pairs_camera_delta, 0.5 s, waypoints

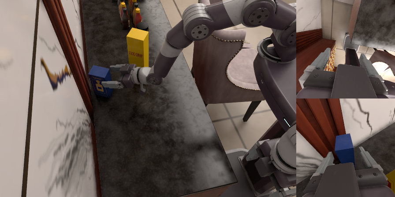R -167 -96 1021, -90 -2 43, 28 -79 55, 83. L 283 194 586, 0 57 82, -22 -80 56, 94. Camera 914, 0 -57 -82

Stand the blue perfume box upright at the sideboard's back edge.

R: position x=-58 y=-1 z=+27 rotation rx=+0.0 ry=-0.1 rz=-0.1 | L: position x=+0 y=+0 z=+0
